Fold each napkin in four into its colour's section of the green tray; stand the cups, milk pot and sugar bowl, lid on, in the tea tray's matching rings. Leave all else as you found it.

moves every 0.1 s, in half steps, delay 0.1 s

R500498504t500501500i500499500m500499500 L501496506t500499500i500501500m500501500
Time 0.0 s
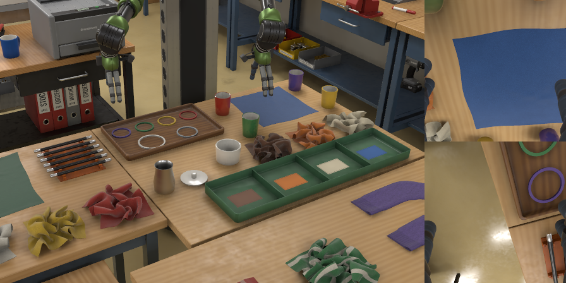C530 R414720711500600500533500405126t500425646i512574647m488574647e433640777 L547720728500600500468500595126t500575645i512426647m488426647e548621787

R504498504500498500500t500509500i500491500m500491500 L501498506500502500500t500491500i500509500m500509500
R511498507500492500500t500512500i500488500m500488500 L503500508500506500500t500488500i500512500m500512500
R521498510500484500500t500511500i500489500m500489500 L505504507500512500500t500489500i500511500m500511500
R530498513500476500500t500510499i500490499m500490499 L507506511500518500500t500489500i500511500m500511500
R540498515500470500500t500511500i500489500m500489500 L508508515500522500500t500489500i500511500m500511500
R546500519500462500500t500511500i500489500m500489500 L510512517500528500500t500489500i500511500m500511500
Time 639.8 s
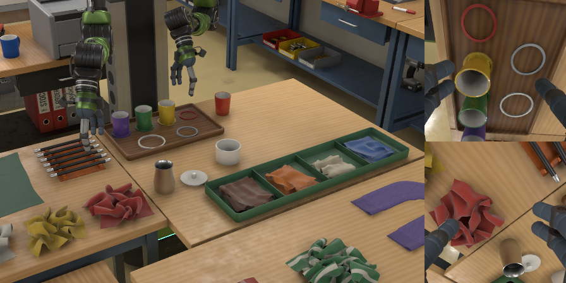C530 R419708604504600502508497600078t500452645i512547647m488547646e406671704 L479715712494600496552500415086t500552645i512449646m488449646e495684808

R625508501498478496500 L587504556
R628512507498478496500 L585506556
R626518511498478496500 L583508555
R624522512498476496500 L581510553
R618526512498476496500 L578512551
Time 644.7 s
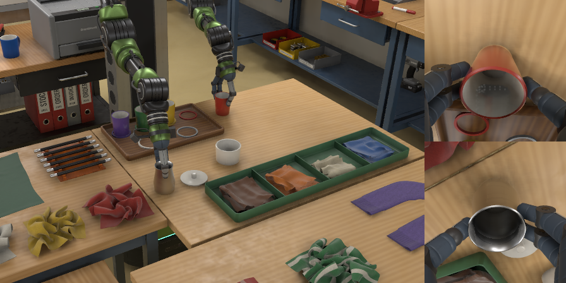C530 R467734606507600502481499598043t500470645i512531646m488530646e424664700 L514738733494600496552500415052t500534645i512466646m488465646e490680835

hold
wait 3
R498486502 L498488502
R498472502 L498474502
R498454504498498500500 L498460502
R499444510 L496450502
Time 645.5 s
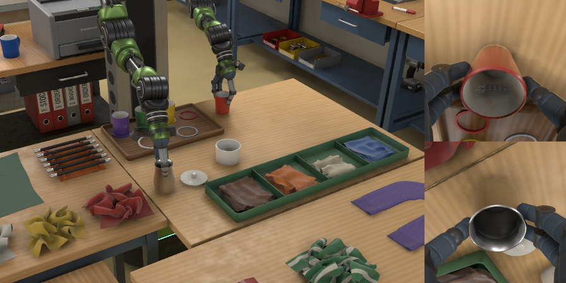C530 R467732606507600502481499598042t500471645i512531646m488530646e424665700 L514737733494600496552500415051t500534645i512466646m488465646e490680835

R502440532500494500500 L488450499
R503442558500492500500 L475452497
R504452586500490500500 L465460492
R506462604500490500500 L459470491
R509476610502488500500 L457480491
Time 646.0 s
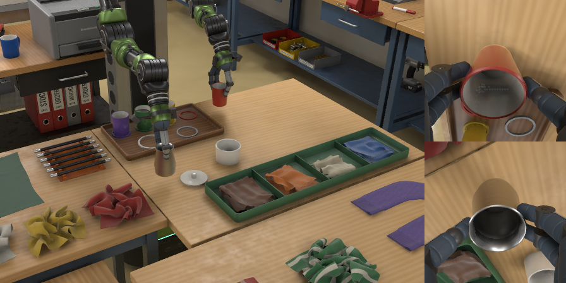C530 R467721615507600502476500597042t500471645i512531646m488530646e422670707 L510727732494600496552500415051t500534645i512466646m488465646e491681835

R511486607502488500500 L457488491
R514494603502488500500 L458492489
R516498601502488500500 L458496487
R520498600500488500500 L460496487
R520498602500488500500 L458498487
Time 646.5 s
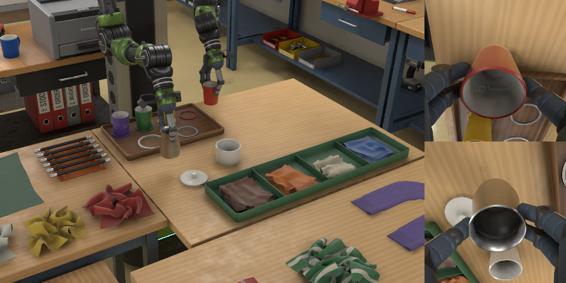C530 R470719635507600502469500595042t500471645i512531646m488530646e418678723 L502726730494600496552500415051t500534645i512466646m488465646e495681833

R522496604500488500500 L460498489
R522498604502488500500 L458498489
R522498604502488500500 L460498489
R522498602502488500500 L460498489
R522498602500488500500 L460498489
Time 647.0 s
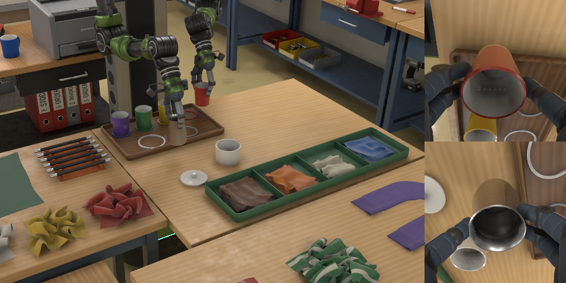C530 R475719656507600503461500592042t500471645i512531646m488530646e413682736 L494725727494600496552500415051t500534645i512466646m488465646e497682830

R520498602500488500500 L463498490
R521500606500488500500 L461498491500502502500
R519502609502488500500 L463500490
R517508615502488500500 L461504491
R515514613502488500500 L463508492
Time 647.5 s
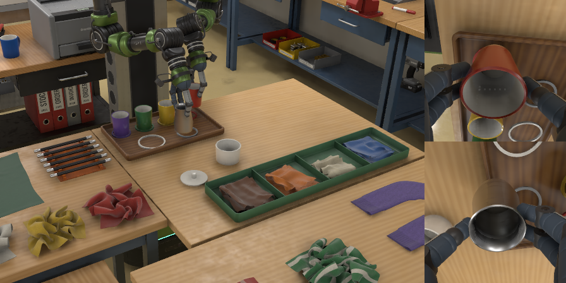C530 R479719676506600503454500589042t500471645i512531646m488530646e407684746 L486725725494600496551500414051t500534645i512466646m488465646e499683826

R511522591500490500500 L469514496
R507528564500492500500 L479518496
R504532534500494500500 L490526499
R502534516 L494530499
R501524506 L498524502
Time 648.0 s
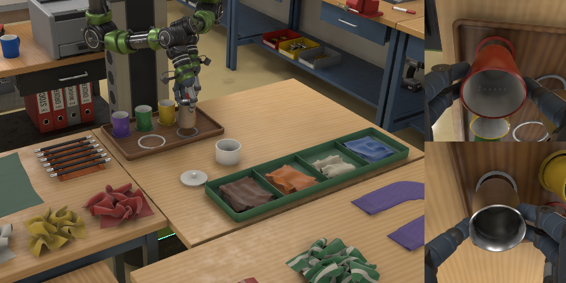C530 R481723690506600503449500586042t500471645i512530646m488530646e400684753 L482728724494600496551500414051t500534645i512466646m488465646e499683823

R498514504
L498504502
L498500502
hold
hold
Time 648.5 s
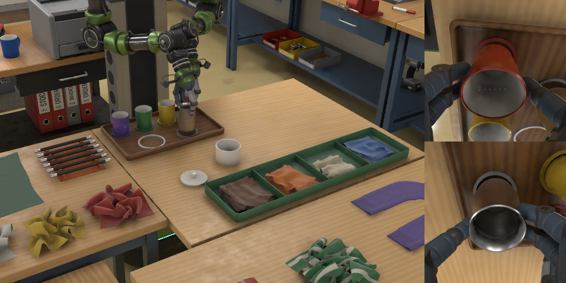C530 R481727691506600504448500585042t500471645i512530646m488530646e399684754 L481732724493600496551500414051t500534645i512466646m488465646e499683824

hold
R500500500 L500500500
R500502500 L500502500
R500504500 L500504500
R498504500 L500506500
R498506500 L500506500
R498506502 L500506500
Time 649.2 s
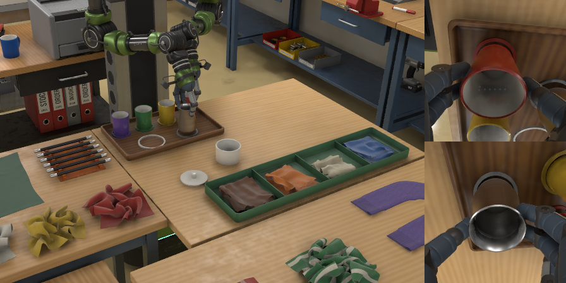C530 R481728691506600504448500585042t500471645i512530646m488530646e399684754 L482733723493600496551500414051t500534645i512466646m488465646e499683824

R498506502 L498506500
R500506502 L498508502
R500506502 L498508502
R500506502 L500508502
R498506502 L500506502
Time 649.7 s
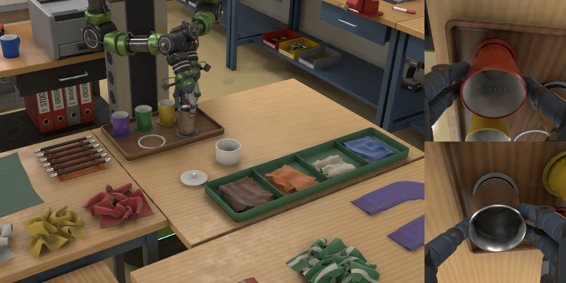C530 R481729691506600504448500585042t500471645i512530646m488530646e399684754 L481734723493600496551500414051t500534645i512466646m488465646e499683824

R498506502 L500506502
R498506502 L498506502
R500506500 L498506502
R500506500 L498506502
R498506500 L500506502
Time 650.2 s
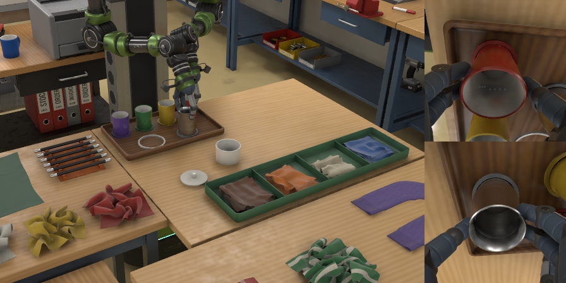C530 R481731691506600504448500585042t500471645i512530646m488530646e399684754 L481736723493600496551500414051t500534645i512466646m488465646e499683824

R498506502 L500506502
R498508502 L500508502
R498498502 L500498502
hold
hold
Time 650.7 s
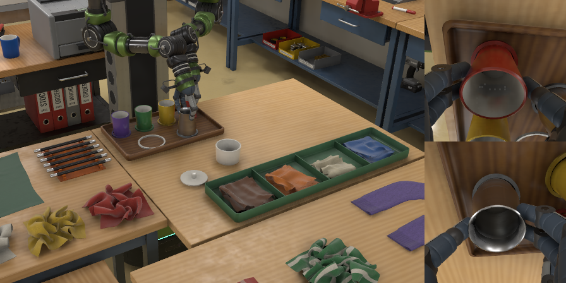C530 R481731691506600504448500585042t500471645i512530646m488530646e399684754 L481736723493600496551500414051t500534645i512466646m488465646e499683824

hold
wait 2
Rt500508498i500492498m500492498 Lt500491499i500507499m500508499
Rt500502500i500498500m500498500 Lt500497500i500502500m500502500
Rt500499500i500501500m500501500 Lt500501500i500499500m500499500
Rt500498500i500503500m500503500 Lt500502500i500498500m500498500
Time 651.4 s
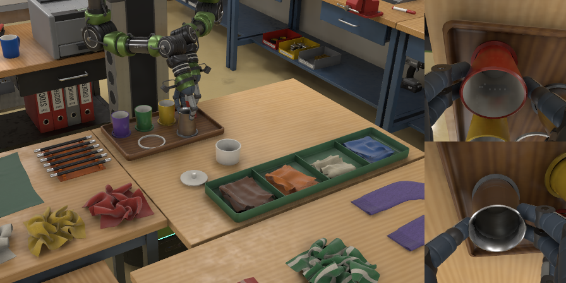C530 R481731691506600504448500585043t500470645i512530646m488530646e399684754 L482736723493600496551500414052t500535645i512466646m488465646e499683824

Rt500497500i500504500m500504500 Lt500503500i500497500m500497500
Rt500496500i500505500m500505500 Lt500505500i500495500m500496500
Rt500489500i500509500m500509500 Lt500512500i500488500m500488500
Rm500508500 Lt500510500i500490500m500491500
hold
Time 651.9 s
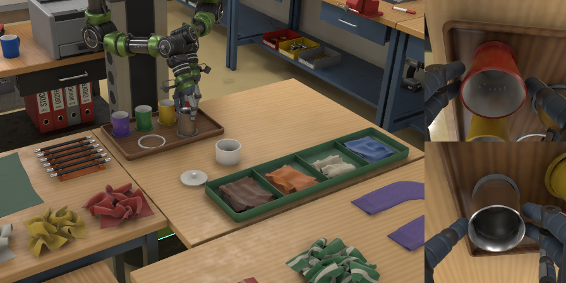C530 R481731691506600504448500585058t500462645i512538647m488537647e399684754 L482736723493600496551500414069t500543645i512458646m488457647e499683824

Lt500503500
hold
Rm500501500
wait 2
R498486502 L498486502
R498472502 L498470502
R500454502 L498450502
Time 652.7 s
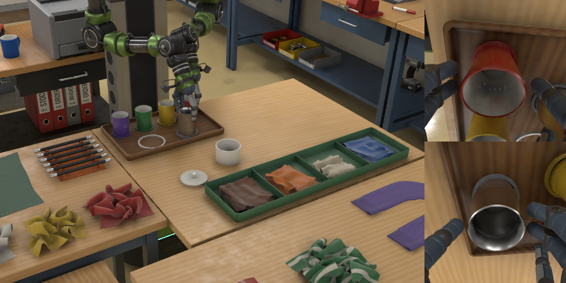C530 R481731691506600504448500585067t500457645i512541647m488542646e399684754 L482735723493600496551500414077t500548645i512453646m488453646e499683824

R500444502 L498438500
R500456502 L498450500
hold
R498488502 L500488502
hold
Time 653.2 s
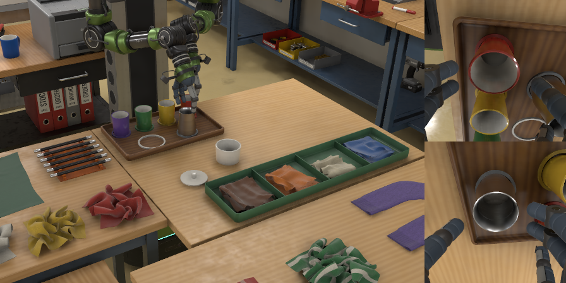C530 R481723691506600504448500585067t500457645i512541647m488542646e400684753 L481727723493600496551500414078t500548645i512453646m488453646e499683823

hold
hold
R511482487500506500500t500496500i500504500m500504500 L517474510
R523468471500512502500t500488500i500513500m500512500 L540450517
R541462451498518502500t500480500i500520500m500520500 L566438529500498498500
R551468440498522504500 L585446536500496498500
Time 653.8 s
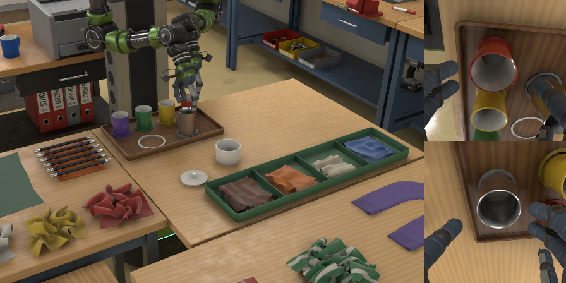C530 R482721689506600504450500587074t500453645i512545647m488545647e402684751 L484723724493600496551500414078t500548645i512453646m488453646e499683824

R562482428498528504500t500490500 L594460543500492498500
R569494421498532504500 L594474547502486498500
R577504416498536504500 L592482550502482498500
R581508414496538502500 L593486552504482496500
R582514412496538502500 L595490551504482496500
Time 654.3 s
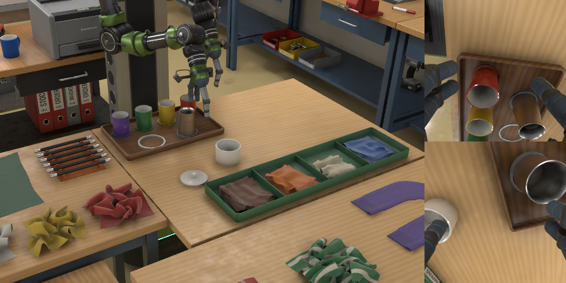C530 R494718675503600503467499594107t500437645i512561647m488562647e419682739 L502716732494600496557500418078t500548645i512453646m488453646e495681832

R581516414496538504500 L597492553504480496500
R572520423496536504500 L597494555504480496500
R561522432496534504500 L597496555504478496500
R548528446496526502500 L597498553504476496500
R539532455498520500500 L595498553504476496500
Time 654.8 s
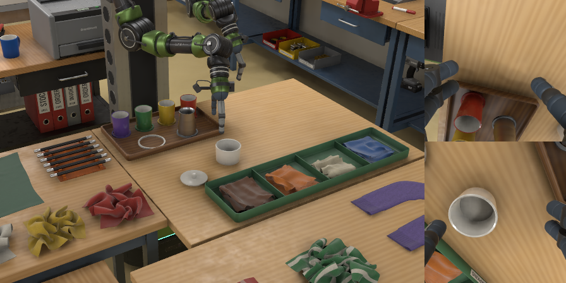C530 R510722658501600501492499600107t500437645i512562647m488562647e438672726 L521714742496600498567501426078t500548645i512453646m488453646e487680837

R528536464498514498500 L588498550503476494500
R521536473500510498500 L580498545503478494500
R512532480500508500500 L563500537504480496500
R509524489 L547500527502486496500
R503516494 L528500517
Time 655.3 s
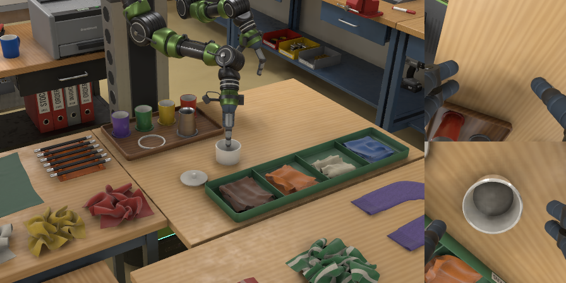C530 R516729651500600500503500600107t500437645i512562647m488562647e447665719 L539714751499600499578500437078t500548645i512453646m488453646e480680833

L513498511500496498500
hold
R498498500498500498500 L500498502
hold
hold
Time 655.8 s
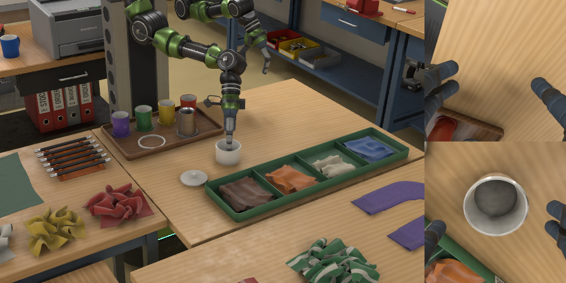C530 R517731650500600500504500600107t500437645i512562647m488562647e448664718 L542714753500600500580500440078t500548645i512453646m488453646e479680832

hold
hold
hold
L496498500
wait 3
R496506502
R496514502
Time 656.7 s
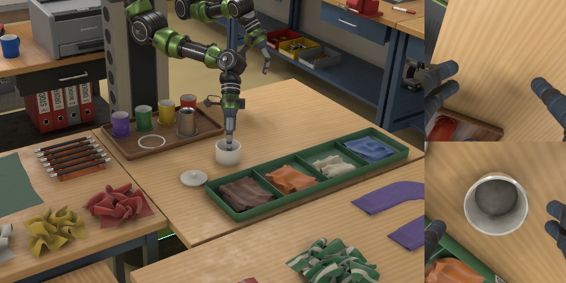C530 R517731650501600500504500600107t500437645i512562647m488562647e448664718 L542714753500600500580500440078t500548645i512453646m488453646e479680832

R496528502
R498536502
R498544502
R496544502
R496538500
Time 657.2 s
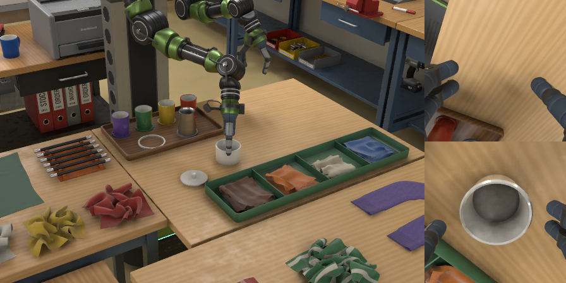C530 R516736650500600500504500600107t500437645i512562647m488562647e448663718 L542714753500600500580500440078t500548645i512453646m488453646e479680832

R496528500
R498518500
hold
hold
hold
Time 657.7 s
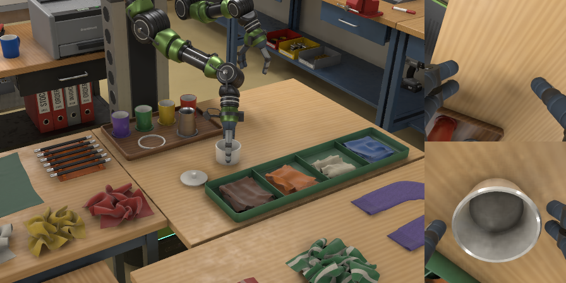C530 R516742650501600500504500600107t500437645i512562647m488562647e450662717 L542714753500600500580500440078t500548645i512453646m488453646e479680832

hold
Rt500504500i500496500m500496500
Rt500512500i500488500m500488500
Rt500512500i500488500m500488500
Rt500512500i500488500m500488500
Rt500512500i500488500m500488500
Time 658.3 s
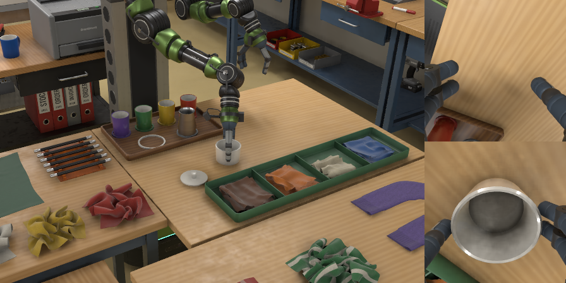C530 R516742650501600500504500600087t500447646i512551647m488552647e450662717 L542714753500600500580500440078t500548645i512453646m488453646e479680832

Rt500512500i500488500m500488500
Rt500503500i500498500m500498500
Rt500508500i500494500m500495500
Rt500514499i500490500m500491500
Rt500515499i500489500m500490500
Rt500516498i500487499m500488499
Ri500486499m500487499
hold
Rt500515499
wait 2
R498484502
R498470502
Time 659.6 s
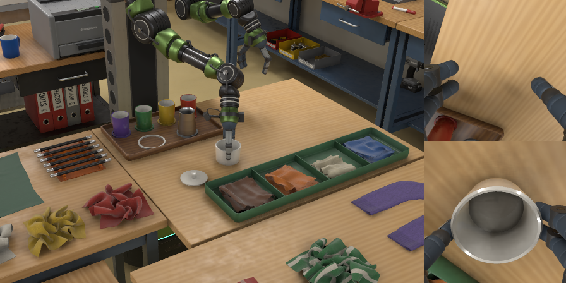C530 R516742650501600500504500600074t500454645i512546647m488545647e450662717 L542714753500600500580500440078t500548645i512453646m488453646e479680832

R496456500500502500500
R490450499500504500500
R465450492500508500500
R438454487500512500500
R407464483500514500500
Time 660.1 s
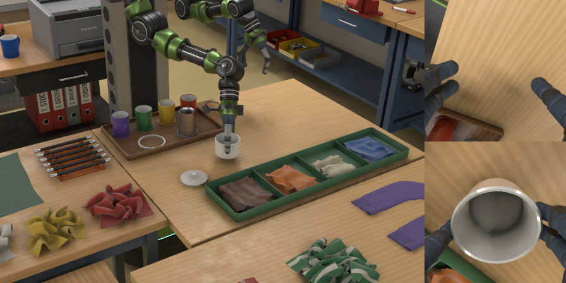C530 R515735650501600500506500600074t500454645i512546647m488545647e447664718 L542714753500600500580500440078t500548645i512453646m488453646e479680832

R387470481500516500500
R382480486500516500500
R382486494500516500500
R388492503500516502500
R389496511500518502500
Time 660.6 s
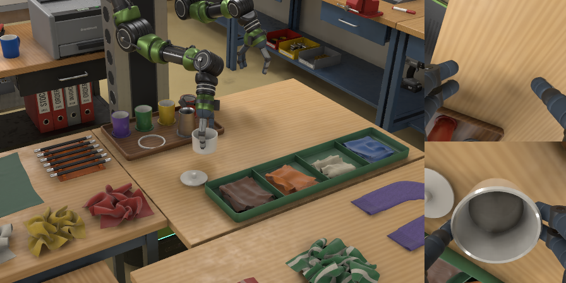C530 R495730647501600500516500599074t500454645i512546647m488545647e433673723 L542714753500600500580500440078t500548645i512453646m488453646e479680832

R389496519500518502500
R391498529500518500500
R396498538500518500500
R403498548500518500500
R412498561500516502500
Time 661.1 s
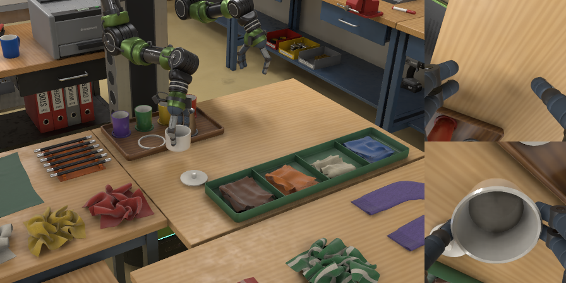C530 R473730650501600499528500596074t500454645i512546647m488545647e420680731 L542714753500600500580500440078t500548645i512453646m488453646e479680832

R422500572500514502500
R427504581502512502500
R431508585500510500500
R441512577500508500500
R455516564500506500500
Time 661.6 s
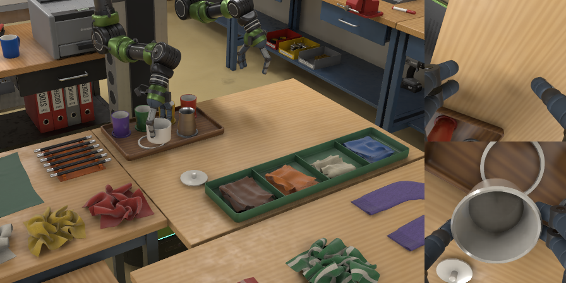C530 R457730664501600500538500593074t500454645i512546647m488545647e407684745 L542714753500600500580500440078t500548645i512453646m488453646e479680832

R471524542
R483530526
R491524513
hold
R498504504
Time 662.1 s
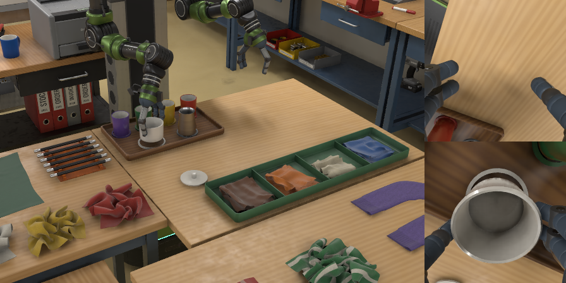C530 R451735672501600499540500592074t500454645i512546647m488545647e400684753 L542714753500600500580500440078t500548645i512453646m488453646e479680832

hold
hold
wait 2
R500502500
R500504500
R498506502
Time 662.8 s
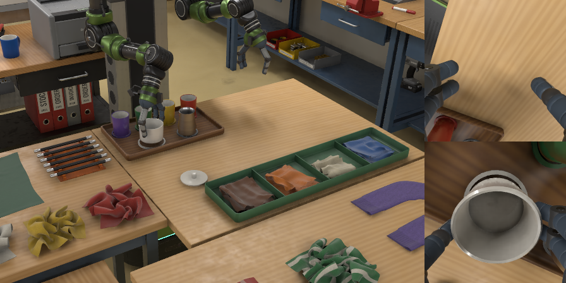C530 R451736673501600500540500592074t500454645i512546647m488545647e400684753 L542714753500600500580500440078t500548645i512453646m488453646e479680832

R498506502
R498506502
R500506502
R500504502
R500504502
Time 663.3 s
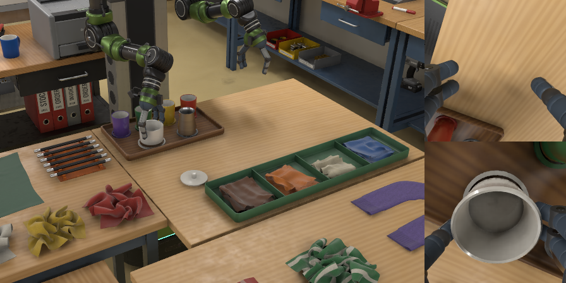C530 R451738673501600500540500592074t500454645i512546647m488545647e400684753 L542714753500600500580500440078t500548645i512453646m488453646e479680832

R498506502
R498506502
R498506502
R498506500
R498506500
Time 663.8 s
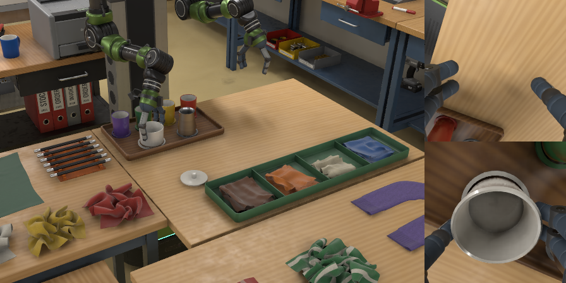C530 R451739673501600500540500592074t500454645i512546647m488545647e400684753 L542714753500600500580500440078t500548645i512453646m488453646e479680832

R498506500
R500504502
R500504502
R498506502
R498506502
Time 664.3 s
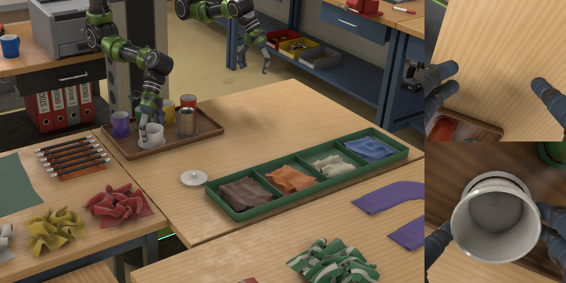C530 R451741672501600500540500592074t500454645i512546647m488545646e400684753 L542714753500600500580500440078t500548645i512453646m488453646e479680832

R498498502
hold
hold
hold
hold
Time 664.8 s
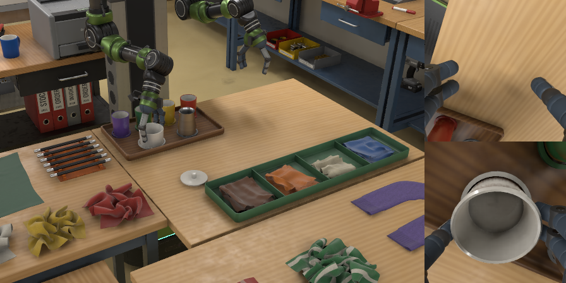C530 R451740673501600500540500592074t500454645i512546647m488545646e400684753 L542714753500600500580500440078t500548645i512453646m488453646e479680832

hold
Rt500512500i500490500m500491500
Rt500504500i500497500m500497500
Rt500499500i500501500m500501500
Rt500498500i500502500m500502500
Rt500497500i500503500m500503500
Rt500496500i500504500m500504500
Rt500488500i500511500m500511500
Rt500490500i500509500
hold
Rt500498500
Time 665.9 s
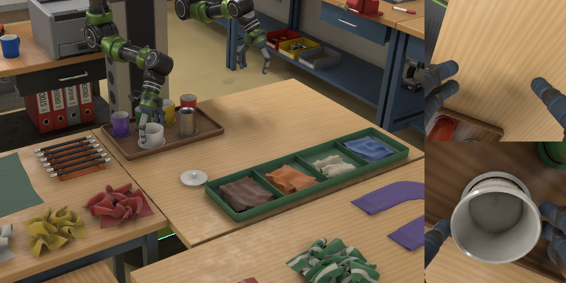C530 R451740673501600500540500592095t500443645i512556647m488555647e400684753 L542714753500600500580500440078t500548645i512453646m488453646e479680832

hold
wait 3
R500484502
R500468502
R500448502
R500436498
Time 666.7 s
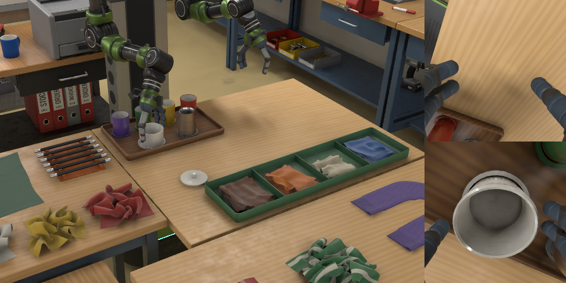C530 R451738673501600499540500592100t500441645i512558647m488558647e400684753 L542714753500600500580500440078t500548645i512453646m488453646e479680832

R510432483500492500500
R520436467500484502500
R520454467
hold
R505490491500496500500
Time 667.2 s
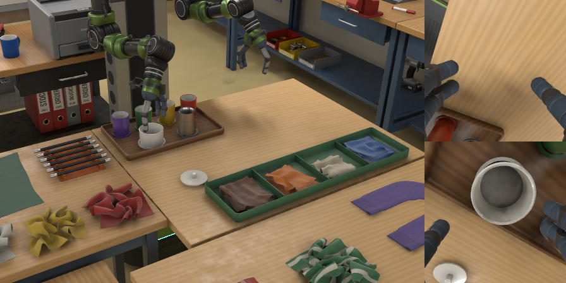C530 R454726668500600500534500594100t500441645i512558647m488558647e403684749 L542714753500600500580500440078t500548645i512453646m488453646e479680832

hold
hold
R498498502
R502498498500498500500t500504500i500496500m500496500
R521494469500490500500t500512500i500488500m500488500
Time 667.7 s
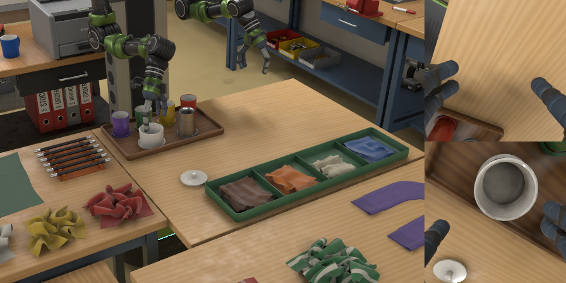C530 R455726668500600500533500594100t500441645i512558647m488558647e404684748 L542714753500600500580500440078t500548645i512453646m488453646e479680832

R539488439500482500500t500512500m500488500
R555490417500476500500t500512500i500488500m500488500
R562496410500474500500t500512500i500488500m500488500
R566502410500472500500t500512500i500488500m500488500
R566506410500472500500t500512500i500488500m500488500
